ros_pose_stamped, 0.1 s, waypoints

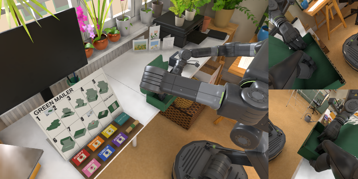R 446 -97 764, 0 0 -100, -1 100 0, 6, tips 14 37 123, 16 57 124, 4 58 124, -12 59 120, -29 58 109. L 454 47 749, 0 6 -100, 0 100 6, 0, tips 14 -56 117, 21 -48 122, 4 -51 122, -12 -59 121, -28 -61 109. Base. Camera 52 760 1609, 48 -54 -69, -76 -65 -2
right_pose: {position: {x: 0.4460, y: -0.0969, z: 0.7637}, orientation: {x: -0.006, y: 1.000, z: 0.000, w: 0.001}}
right_gripper: {position: 0.0057}
right_thumb: {thumb_x: 0.0139, thumb_y: 0.0369, thumb_z: 0.1230}
right_index: {index_x: 0.0164, index_y: 0.0575, index_z: 0.1237}
right_middle: {middle_x: 0.0042, middle_y: 0.0579, middle_z: 0.1242}
right_ring: {ring_x: -0.0122, ring_y: 0.0586, ring_z: 0.1200}
right_little: {little_x: -0.0286, little_y: 0.0582, little_z: 0.1088}
left_pose: {position: {x: 0.4536, y: 0.0466, z: 0.7488}, orientation: {x: -0.001, y: 0.999, z: 0.032, w: 0.002}}
left_gripper: {position: 0.0000}
left_thumb: {thumb_x: 0.0139, thumb_y: -0.0558, thumb_z: 0.1170}
left_index: {index_x: 0.0214, index_y: -0.0480, index_z: 0.1217}
left_middle: {middle_x: 0.0036, middle_y: -0.0514, middle_z: 0.1221}
left_ring: {ring_x: -0.0124, ring_y: -0.0591, ring_z: 0.1214}
left_little: {little_x: -0.0278, little_y: -0.0609, little_z: 0.1089}
base: {forward: 0.0000, left: 0.0000, turn_left: 0.000}

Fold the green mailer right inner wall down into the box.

right_pose: {position: {x: 0.4474, y: -0.0967, z: 0.7600}, orientation: {x: -0.005, y: 1.000, z: 0.000, w: 0.000}}
right_gripper: {position: 0.0080}
right_thumb: {thumb_x: 0.0139, thumb_y: 0.0361, thumb_z: 0.1224}
right_index: {index_x: 0.0163, index_y: 0.0586, index_z: 0.1236}
right_middle: {middle_x: 0.0042, middle_y: 0.0605, middle_z: 0.1242}
right_ring: {ring_x: -0.0122, ring_y: 0.0612, ring_z: 0.1200}
right_little: {little_x: -0.0285, little_y: 0.0608, little_z: 0.1088}
left_pose: {position: {x: 0.4528, y: 0.0490, z: 0.7429}, orientation: {x: -0.001, y: 0.999, z: 0.032, w: -0.001}}
left_gripper: {position: 0.0079}
left_thumb: {thumb_x: 0.0150, thumb_y: -0.0350, thumb_z: 0.1247}
left_index: {index_x: 0.0218, index_y: -0.0582, index_z: 0.1254}
left_middle: {middle_x: 0.0032, middle_y: -0.0580, middle_z: 0.1257}
left_ring: {ring_x: -0.0126, ring_y: -0.0617, ring_z: 0.1234}
left_little: {little_x: -0.0280, little_y: -0.0602, little_z: 0.1089}
base: {forward: -0.0002, left: 0.0000, turn_left: 0.000}
